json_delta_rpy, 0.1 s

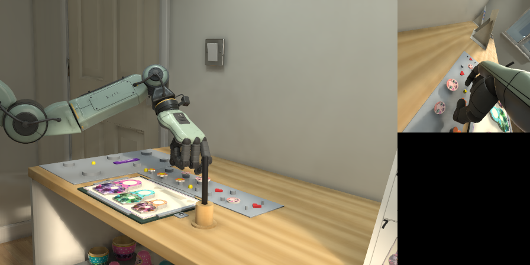R 532 -532 834, -1 1 -100, -32 -95 0, 26, tips 22 25 128, 22 88 130, 8 52 89, -13 49 80. Camera -414 -1090 1140, 86 48 -18, 49 -87 3

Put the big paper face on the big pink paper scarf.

{"arm": {"position": {"x": 8.4, "y": -7.8, "z": -2.1}}}
